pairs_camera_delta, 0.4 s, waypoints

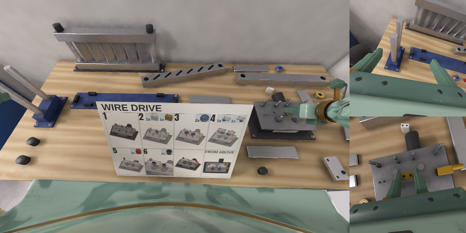R 466 -24 557, 2 -7 100, 100 2 -1, 27. L -534 -51 389, -4 -43 90, 100 -4 2, 110. Base. Camera 573, 0 -50 -87

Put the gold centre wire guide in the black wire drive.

R: position x=-1 y=+2 z=+2 rotation rx=+0.0 ry=+0.0 rz=+0.0 grip=-10 | L: position x=+0 y=+0 z=+0
